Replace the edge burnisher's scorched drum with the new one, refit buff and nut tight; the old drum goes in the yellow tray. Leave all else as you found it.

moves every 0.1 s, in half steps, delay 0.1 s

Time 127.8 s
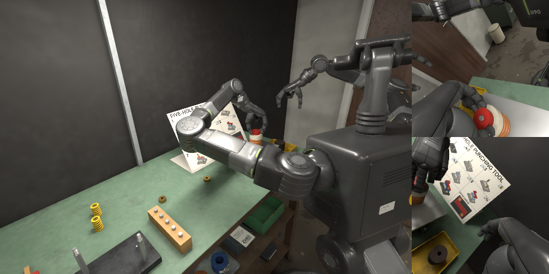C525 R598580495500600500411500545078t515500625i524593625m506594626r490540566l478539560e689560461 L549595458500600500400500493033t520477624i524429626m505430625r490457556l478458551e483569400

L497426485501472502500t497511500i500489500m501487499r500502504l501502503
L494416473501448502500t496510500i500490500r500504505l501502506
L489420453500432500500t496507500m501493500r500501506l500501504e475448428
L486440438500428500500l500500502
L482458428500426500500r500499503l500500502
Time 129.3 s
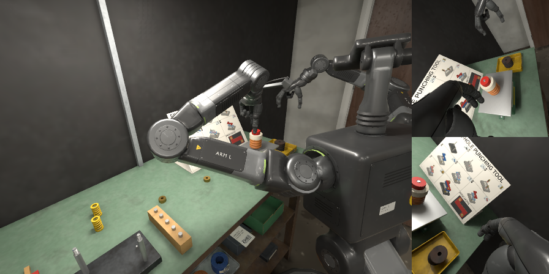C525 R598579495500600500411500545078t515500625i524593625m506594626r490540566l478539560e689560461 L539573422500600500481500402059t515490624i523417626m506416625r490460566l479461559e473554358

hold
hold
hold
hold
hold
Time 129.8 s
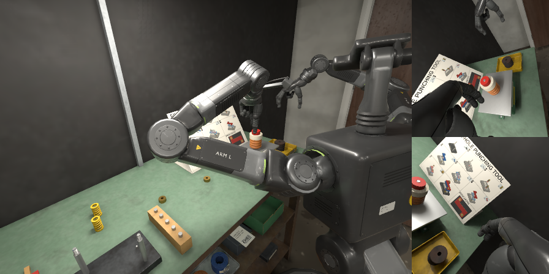C525 R598579495500600500411500545078t515500625i524593625m506594626r490540566l478539560e689560461 L539574422500600500481500402059t515490624i523417626m506416625r490460566l479461559e473554358

hold
hold
hold
hold
hold
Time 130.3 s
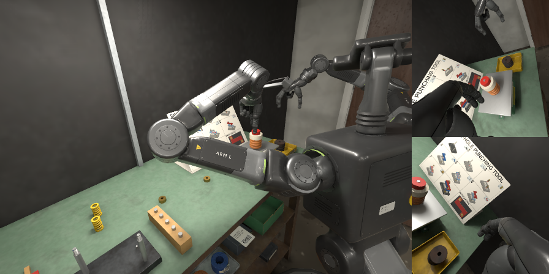C525 R598579495500600500411500545078t515500625i524593625m506594626r490540566l478539560e689560461 L539574422500600500481500402059t515490624i523417626m506416625r490460566l479461559e473554358

done
